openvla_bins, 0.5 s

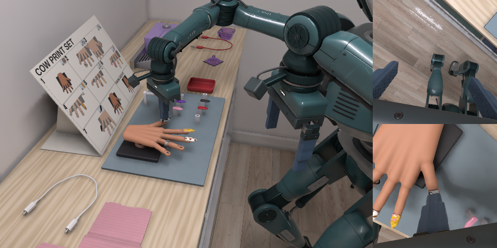R -67 -28 1014, -1 80 60, -58 -49 65, 0. L 178 32 610, -1 80 60, -19 -59 78, 110. Base. Camera 666, 1 -80 -60

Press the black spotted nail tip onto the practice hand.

129 131 130 128 128 128 0 128 128 128 128 128 128 255 128 128 128
